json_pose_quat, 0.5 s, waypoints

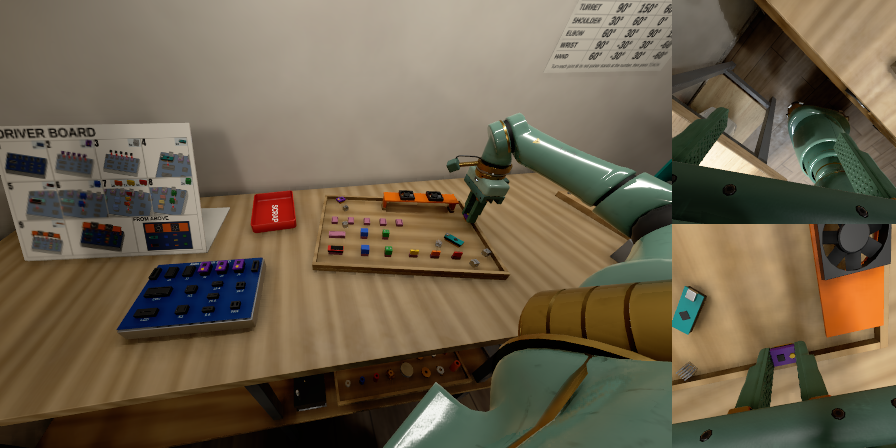R 342 -636 41, 0 0 -100, 74 -67 0, 23. L 451 359 237, 0 0 -100, 0 -100 0, 110. Base. Head -38 40. Camera 181 -52 413, 61 -47 -64, -61 -79 0
{"right": {"position": [0.342, -0.636, 0.041], "rotation": [0.001, -0.913, -0.407, -0.002], "gripper": 0.023}, "left": {"position": [0.451, 0.359, 0.237], "rotation": [0.000, -1.000, -0.001, 0.000], "gripper": 0.110}, "base": [0.000, 0.000, 0.000], "head": [-0.657, 0.696]}

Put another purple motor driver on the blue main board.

{"right": {"position": [0.344, -0.632, 0.072], "rotation": [0.002, -0.918, -0.397, -0.001], "gripper": 0.000}, "left": {"position": [0.452, 0.359, 0.237]}}
